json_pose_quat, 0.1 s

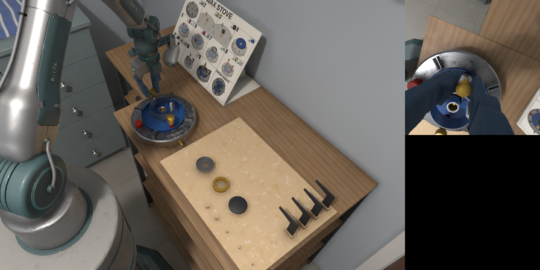R 515 258 111, 2 1 -100, 100 -7 1, 24. Camera 70 -460 893, 43 45 -78, 72 -69 -1
{"arm": {"position": [0.515, 0.258, 0.111], "rotation": [0.003, 0.731, 0.682, 0.008], "gripper": 0.024}}

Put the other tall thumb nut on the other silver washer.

{"arm": {"position": [0.515, 0.255, 0.111], "gripper": 0.018}}
